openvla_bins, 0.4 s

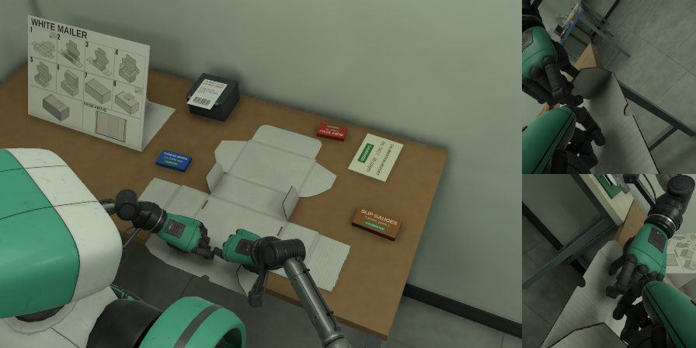R -47 209 1219, 4 42 91, -91 -36 21, 27, tips 16 18 107, 16 76 108, 6 43 74, -10 40 66, -21 39 60. L -152 194 1280, 28 49 83, -89 -18 41, 27, tips 16 -18 106, 16 -76 108, 6 -43 74, -10 -40 66, -22 -39 60. Base. Camera 1094, -6 -65 -76

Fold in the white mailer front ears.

129 143 146 128 128 128 73 128 128 128 128 128 128 128 128 129 128 128 128 128 128 128 122 123 127 128 128 128 75 128 128 128 128 128 128 128 128 128 128 128 128 128 128 128 128 128 128
